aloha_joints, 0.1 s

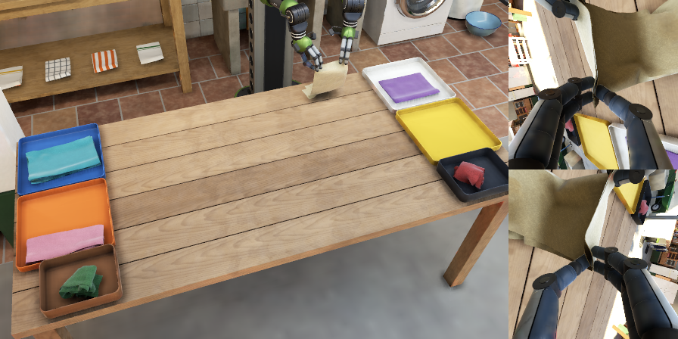R joints -12 14 82 3 -89 -20, 647 -58 197, 63 40 -67, 57 35 75, 0, tips 0 -11 145, 12 6 147, -12 4 147. L joints -12 13 84 3 -90 -18, 643 65 201, 65 -37 -67, -58 33 -75, 0, tips 0 9 145, 12 -6 147, -12 -4 147. Torso joints 810. Base. Camera 2161 -784 1393, -64 19 -74, 29 96 0
[-0.207, 0.232, 1.473, 0.046, -1.566, -0.312, 0.00, 0.000, 0.009, 0.145, 0.012, -0.006, 0.147, -0.012, -0.004, 0.147, -0.211, 0.249, 1.435, 0.050, -1.547, -0.345, 0.00, 0.000, -0.011, 0.145, 0.012, 0.006, 0.147, -0.012, 0.004, 0.147, 0.810, 0.000, 0.000, 0.000]

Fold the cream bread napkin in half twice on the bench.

[-0.190, 0.313, 1.288, 0.050, -1.455, -0.334, 0.00, 0.000, 0.002, 0.142, 0.012, 0.001, 0.144, -0.012, 0.002, 0.144, -0.197, 0.330, 1.247, 0.056, -1.430, -0.364, 0.00, 0.000, -0.003, 0.142, 0.012, -0.002, 0.144, -0.012, -0.002, 0.144, 0.810, 0.000, 0.000, 0.000]
